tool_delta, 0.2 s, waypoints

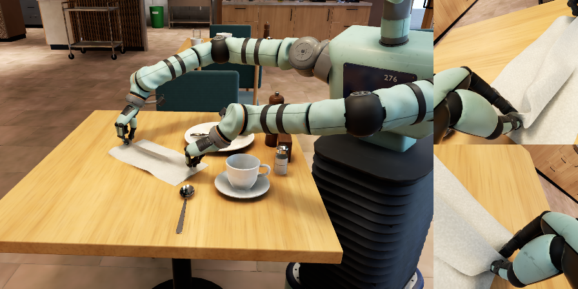R -282 468 1002, 0 100 0, -65 0 -76, 0, tips 13 35 103, 14 45 104, 5 37 53. L -65 468 853, -19 89 41, 91 0 42, 0, tips 12 -35 104, 15 -46 106, 6 -38 53. Camera 492, 0 43 90, 100 0 0

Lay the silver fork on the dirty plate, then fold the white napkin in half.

R500499503501500500501t501511496i502490495m500500500 L499501503500499500500t501493498i501509497m500500501
